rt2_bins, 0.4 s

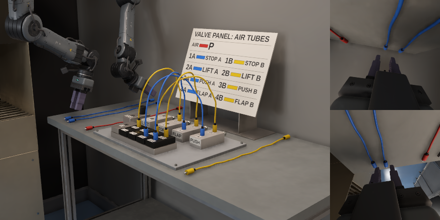R 74 56 63, -23 -27 -93, 76 -65 0, 28. L 330 355 64, 52 60 -60, -75 66 0, 28. Base. Camera 696 -1502 472, -15 96 -25, 99 16 -1

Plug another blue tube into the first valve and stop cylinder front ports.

0 122 120 105 128 128 130 178 141 143 106 128 128 128 178 128 128 128
